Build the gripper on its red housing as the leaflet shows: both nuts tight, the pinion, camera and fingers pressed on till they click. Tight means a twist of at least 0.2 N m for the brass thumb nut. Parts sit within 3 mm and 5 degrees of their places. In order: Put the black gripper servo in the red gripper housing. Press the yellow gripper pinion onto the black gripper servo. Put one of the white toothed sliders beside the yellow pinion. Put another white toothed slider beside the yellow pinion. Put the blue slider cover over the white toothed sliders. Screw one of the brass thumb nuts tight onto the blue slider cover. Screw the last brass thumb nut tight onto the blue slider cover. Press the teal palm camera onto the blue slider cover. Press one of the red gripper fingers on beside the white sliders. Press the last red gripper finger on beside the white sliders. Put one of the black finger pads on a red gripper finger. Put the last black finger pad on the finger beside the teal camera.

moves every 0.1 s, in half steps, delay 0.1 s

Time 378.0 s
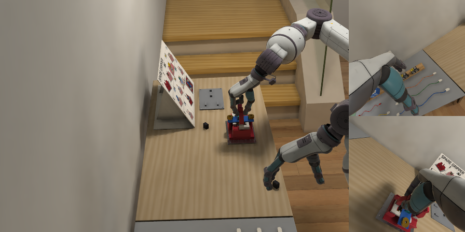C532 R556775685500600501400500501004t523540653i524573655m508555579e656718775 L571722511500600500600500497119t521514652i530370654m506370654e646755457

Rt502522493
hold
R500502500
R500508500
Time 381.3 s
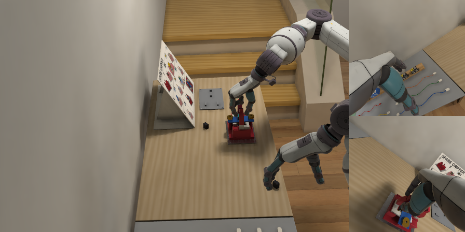C532 R556775685500600501400500501013t522534653i523580655m508555579e656718775 L571722511500600500600500497119t521514652i530370654m506370654e646755457

R500486500m500499509
R500474500m500500506
R501466497t500499500i500501499m500501505
R506464485500504500500m500500503
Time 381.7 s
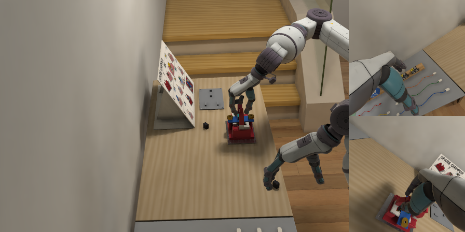C532 R556772685500600501400500501012t522535653i523581655m509554588e656718775 L571722511500600500600500497119t521514652i530370654m506370654e646755457

R510466469500510500500m500500503
R516474446500516500500t499497500i499503500e459466472
R520486425500522500500m500500502e439458456
R523494409502526499500t500496500i499504500e424456446
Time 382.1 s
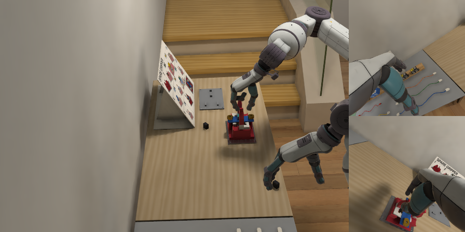C532 R559765679500600500400500508015t522533653i523582654m509555592e651713772 L571721511500600500600500497119t521514652i530370654m506370654e646755457

R525500401502530499500t500498500e411454430
R528500398500530500500t500498500e409452418
R530500397500530500500i500501500
R529510399502530499500
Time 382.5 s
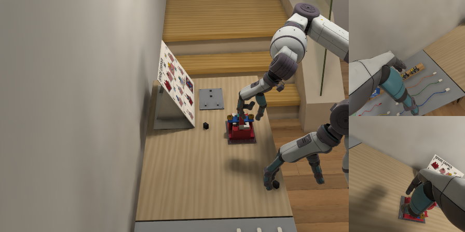C532 R564764658500600500404500529020t521530653i522586654m509554593e633703758 L571722511500600500600500497119t521514652i530370654m506370654e646755457

R526524399502530499500e407470387
R523536401500530500500e413482384
R524544404500530500500e418494381
R526552410501530497500e424506380
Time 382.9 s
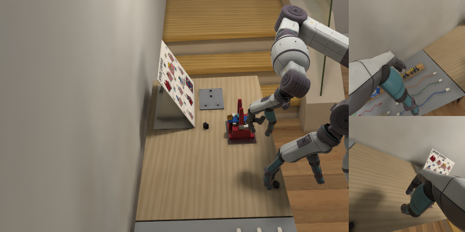C532 R570769636499600500414500551020t521529653i523586654m509554593e614697734 L571722511500600500600500497119t521514652i530370654m506370654e646755457

R526556415501530497500e434508381
R525562417500530500500e448492373
R522564419500530500500e457492373
R519556428500528500500e470486384
